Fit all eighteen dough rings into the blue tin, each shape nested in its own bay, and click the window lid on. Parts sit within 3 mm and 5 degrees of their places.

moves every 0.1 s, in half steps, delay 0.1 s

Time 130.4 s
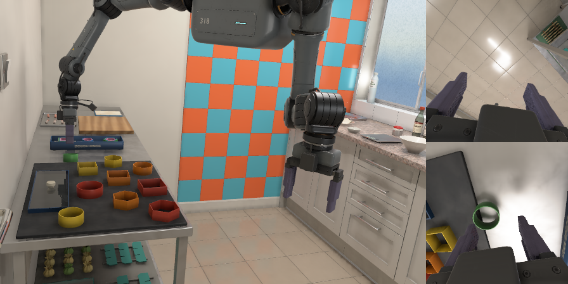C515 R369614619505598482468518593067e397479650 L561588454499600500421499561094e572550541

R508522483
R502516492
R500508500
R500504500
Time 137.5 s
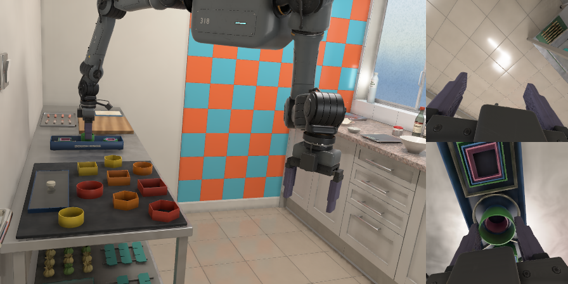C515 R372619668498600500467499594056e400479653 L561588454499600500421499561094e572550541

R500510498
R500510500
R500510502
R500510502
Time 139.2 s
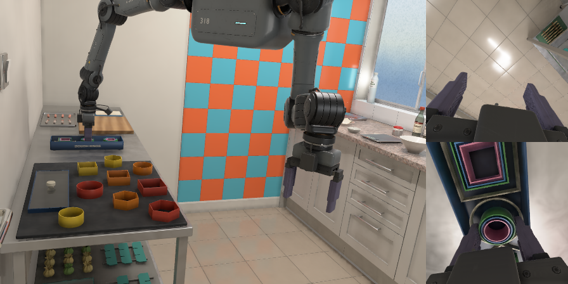C515 R372625668498600500467499594057e400485653 L561588454499600500421499561094e572550541

hold
R500500500
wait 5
R500500500500500500515
R500500500500500500510
hold
hold
hold
hold
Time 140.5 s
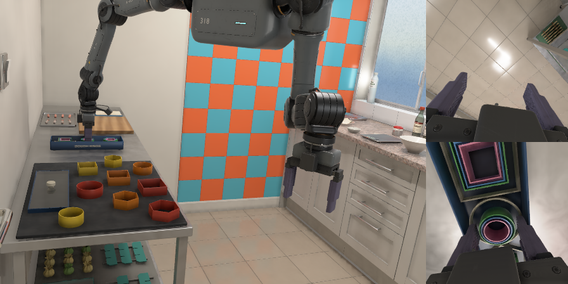C515 R372625668498600500467499594067e401485653 L561588454499600500421499561094e572550541

hold
hold
R500490500
R500476498
R500462500
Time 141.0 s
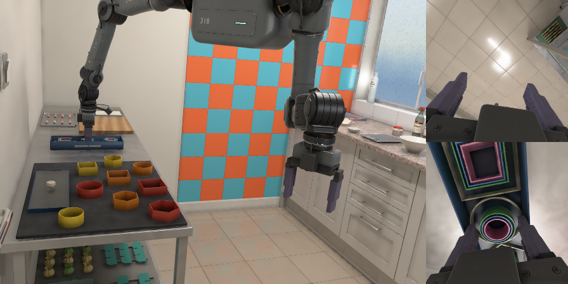C515 R372623668498600501467499594067e400484653 L561587454499600500421499561094e572550541

R503456495500500500508
R508460471
R514470444498498500500
R521480423
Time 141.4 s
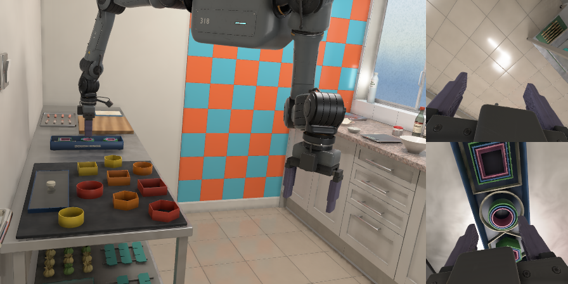C515 R374614664498600501467499594067e399474654 L561588454499600500421499561094e571550541

R526484411500498500500
R527486404
R528488402500498498500
R527492404500496498500
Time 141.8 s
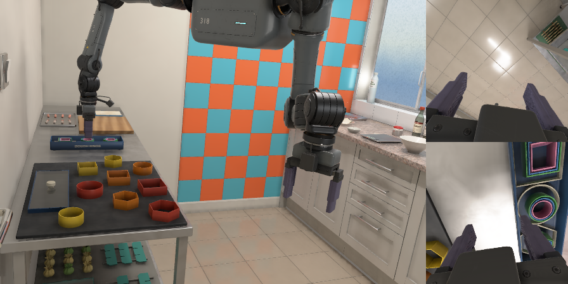C515 R379611644498600500466499594075e398468653 L561588454499600500421499561094e572550541

R530496402
R530498402498498500500
R530498402
R529500404500498500500
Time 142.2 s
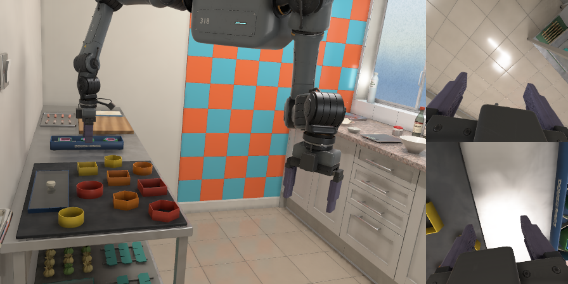C515 R386610622498600500464500593075e397471652 L561588454499600500421499561094e572550541

R530502402
R529504404500498500500
R527508406500496500500
R525512413
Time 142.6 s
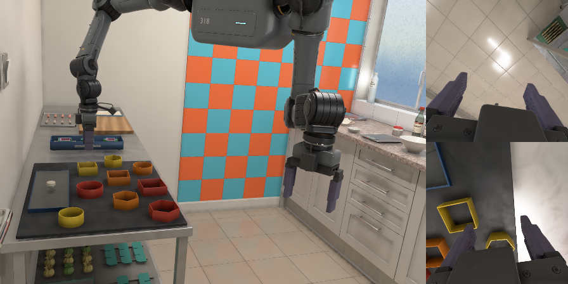C515 R392610601498600500462499592075e397481649 L561588454499600500421499561094e572550541

R523514423
R517518442
R511522461500498500500
R506524481
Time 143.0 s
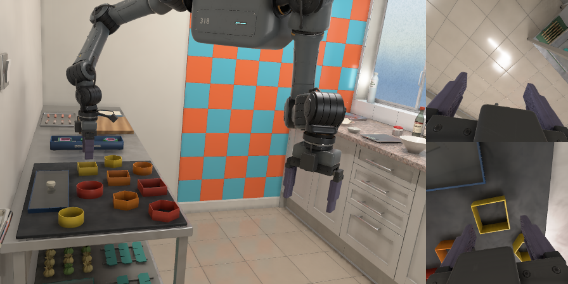C515 R397614586498600500461499592075e396493643 L561587453499600500421499561094e572550541

R501520494
hold
R500502500
hold
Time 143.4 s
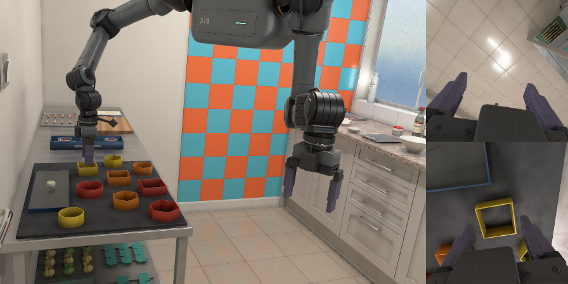C515 R397617584498600500460499592075e397498640 L561588454499600500421499561094e572550541

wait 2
R500504500
R502510500
R502512500
R500512500
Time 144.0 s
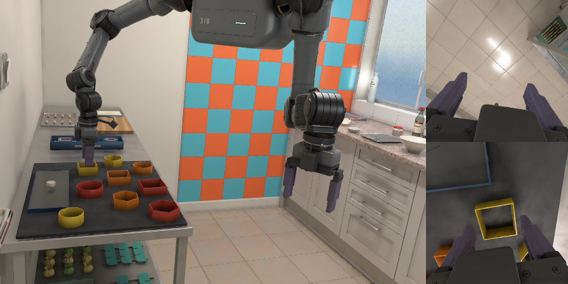C515 R397618584498600500460499592075e397499640 L561588454499600500421499561094e571550541

R500512500502502498500
R502510500
R500510498500500500500
R500512500
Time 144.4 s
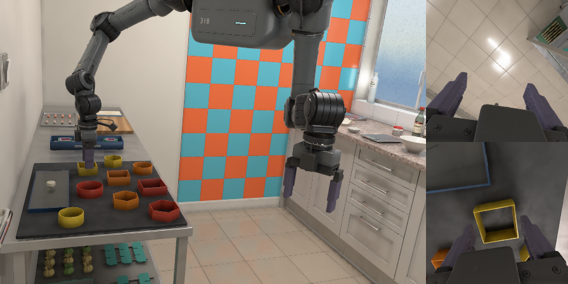C515 R397621584499600501461499592075e398501639 L561587454499600500421499561094e572550541

R500512500
R500512500
R500510500
R500508500
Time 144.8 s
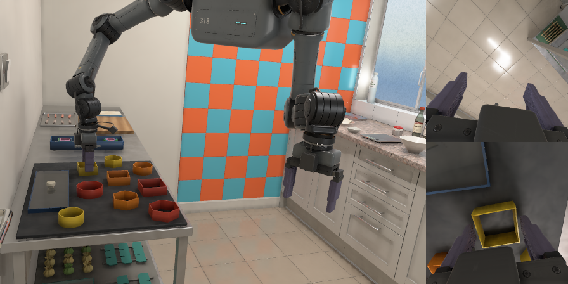C515 R397624584499600501461499592075e398503638 L561588454499600500421499561094e572550541

hold
hold
R500498500500500500497
hold
R500500500
